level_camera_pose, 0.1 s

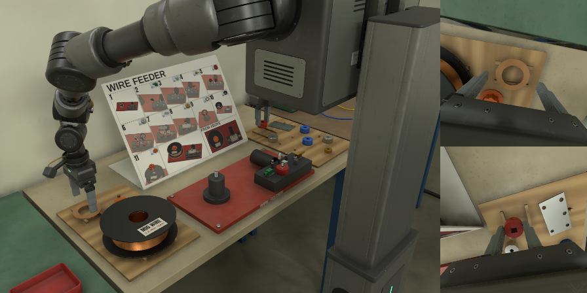R 162 669 1518, 0 100 1, 75 -1 66, 39. L -400 673 981, 0 100 0, -66 0 75, 102. Base. Camera 731, -1 46 89, 100 1 0
R541667630500600501575499566039 L400668495500600500434500575102 B500500500

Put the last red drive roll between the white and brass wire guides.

R542657624500600500575500566000
